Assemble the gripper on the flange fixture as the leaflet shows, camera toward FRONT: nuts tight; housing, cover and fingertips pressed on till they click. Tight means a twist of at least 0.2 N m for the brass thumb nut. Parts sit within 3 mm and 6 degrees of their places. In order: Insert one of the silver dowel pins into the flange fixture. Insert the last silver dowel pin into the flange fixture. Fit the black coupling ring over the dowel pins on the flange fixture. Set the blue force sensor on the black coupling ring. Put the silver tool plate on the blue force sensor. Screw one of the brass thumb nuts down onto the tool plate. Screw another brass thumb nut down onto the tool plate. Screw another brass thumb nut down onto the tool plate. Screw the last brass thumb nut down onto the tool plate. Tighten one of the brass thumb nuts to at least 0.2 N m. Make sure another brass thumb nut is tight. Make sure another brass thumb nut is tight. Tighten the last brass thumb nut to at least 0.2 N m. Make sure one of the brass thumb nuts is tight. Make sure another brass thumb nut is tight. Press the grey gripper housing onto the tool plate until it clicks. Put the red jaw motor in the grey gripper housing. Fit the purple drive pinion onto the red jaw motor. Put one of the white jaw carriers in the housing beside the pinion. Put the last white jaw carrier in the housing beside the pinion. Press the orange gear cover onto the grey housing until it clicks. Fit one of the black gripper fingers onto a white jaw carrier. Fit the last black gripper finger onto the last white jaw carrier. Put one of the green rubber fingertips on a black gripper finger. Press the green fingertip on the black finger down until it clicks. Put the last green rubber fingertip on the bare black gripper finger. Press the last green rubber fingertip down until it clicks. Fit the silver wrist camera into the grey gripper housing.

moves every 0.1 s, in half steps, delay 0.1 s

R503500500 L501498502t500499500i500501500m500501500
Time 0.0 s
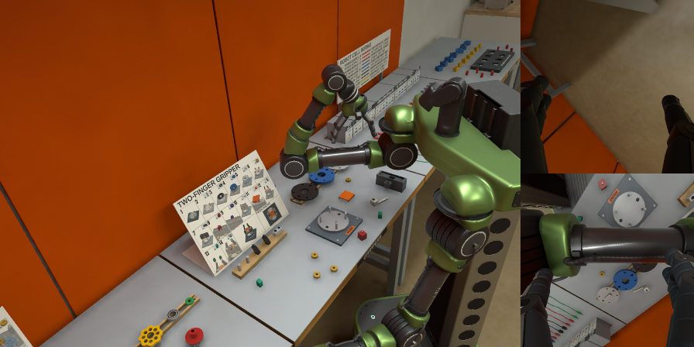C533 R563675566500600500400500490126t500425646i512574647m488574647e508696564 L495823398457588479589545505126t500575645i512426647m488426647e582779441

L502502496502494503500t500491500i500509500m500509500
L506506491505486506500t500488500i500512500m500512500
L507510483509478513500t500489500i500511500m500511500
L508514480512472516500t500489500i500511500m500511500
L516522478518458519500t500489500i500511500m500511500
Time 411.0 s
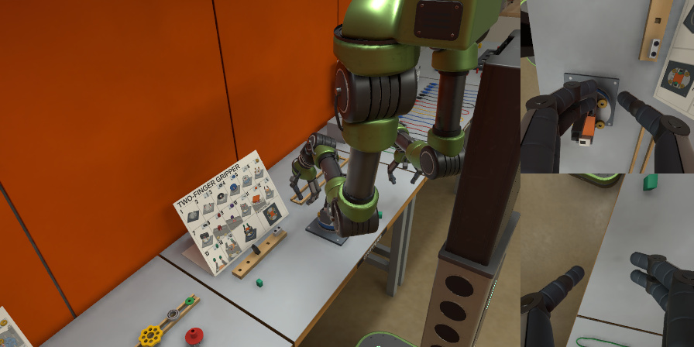C533 R615735576499600500403499523054t500464646i512535647m488535647e614662497 L510717531500600494421504562024t500521645i512480647m488480647e540661439

L357544432508502501500
L358548434507502502500
L361556434507502502500
L366560437506502501500
L381566443506502501500
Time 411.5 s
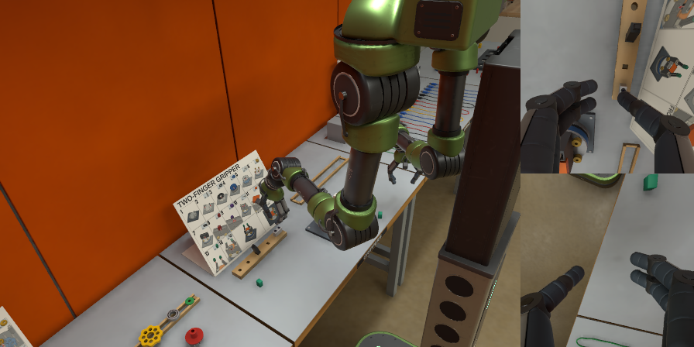C533 R615735576499600500403499523054t500464646i512535647m488535647e614662497 L482728519501600498423502563024t500521645i512480647m488480647e537662434

L400566451
L431560465504502502500
L459548477
L481532489
hold
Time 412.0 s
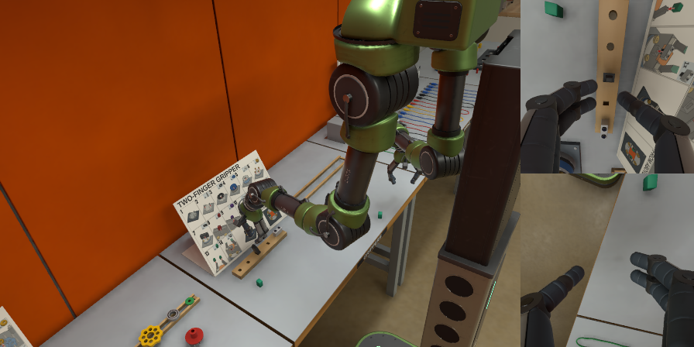C533 R614735576499600500403499523054t500464646i512535647m488535647e614662497 L468739512501600500423500564024t500521645i512480647m488480647e533661435

L499504498
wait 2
L500508497502498499500t500504500i500496500m500496500
L500518497505496496500
L500532497506496495500
L502542499508498497500
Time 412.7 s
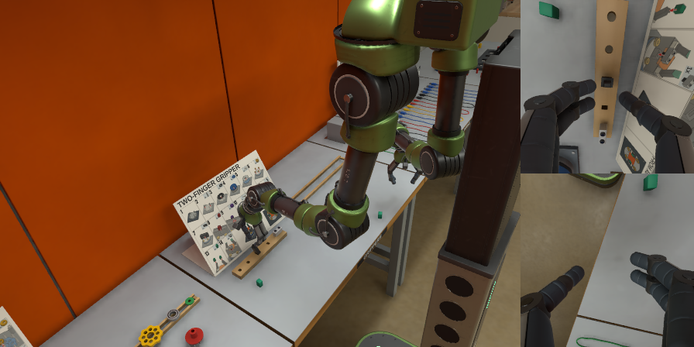C533 R615735576499600500403499523054t500464646i512535647m488535647e614662497 L467741512501600501423500563030t500524645i512477647m488477647e532661436

L502550499
L502550499504500499500
L500544497503500498500
L500534497
L500520497
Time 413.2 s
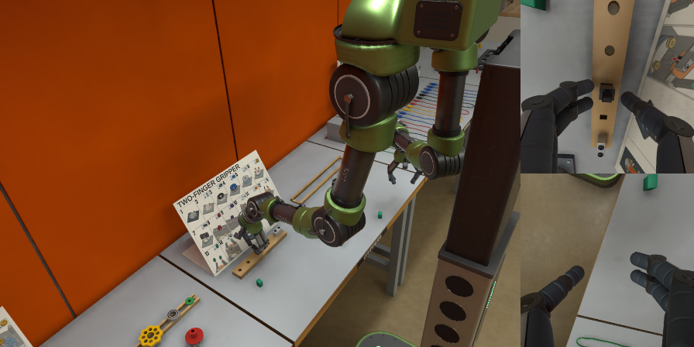C533 R615735576499600500403499523054t500464646i512535647m488535647e614662497 L467751512503600505422500563031t500525645i512476647m488476647e530660438

hold
hold
L502500499
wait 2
Lt500495500i500506500m500506500
hold
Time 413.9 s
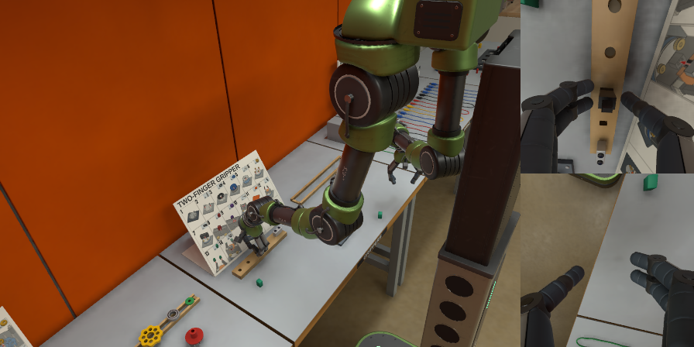C533 R615735576499600500403499523054t500464646i512535647m488535647e614662497 L467753512504600505422500563031t500525645i512476647m488476647e530660438

Lt500495500i500506500
Lt500495500i500506499m500506499
Lt500495500i500506500m500506500
Lt500495500i500506500
Lt500495500i500505500m500505500
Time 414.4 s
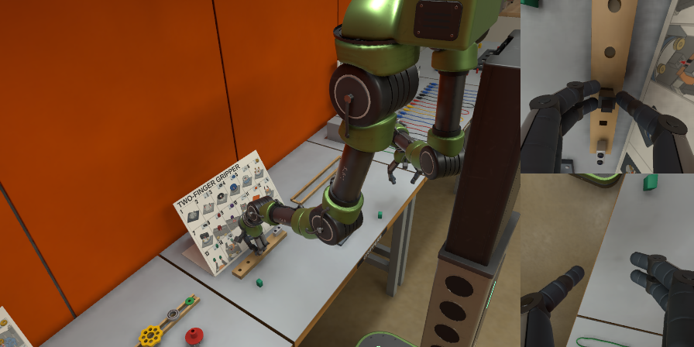C533 R615735576499600500403499523054t500464646i512535647m488535647e614662497 L467753512504600505422500563015t500517645i512485647m488485647e530660438

Lt500500499i500506500m500500499
Lt500498499i500502499m500503499
Lt500494498i500504498m500505498
Lt500493498m500506498
Lt500495499i500502499m500505499
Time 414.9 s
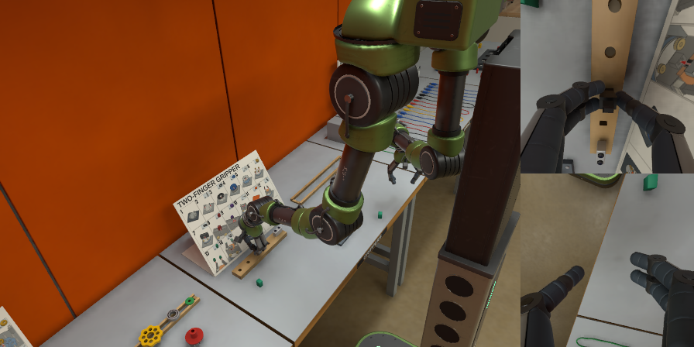C533 R615735576500600500403499523054t500464646i512535647m488535647e614662497 L467753512504600505422500563011t500515645i512489647m488486647e530660438

hold
hold
L500478497t500496498m500506498
L504456499
L516424508
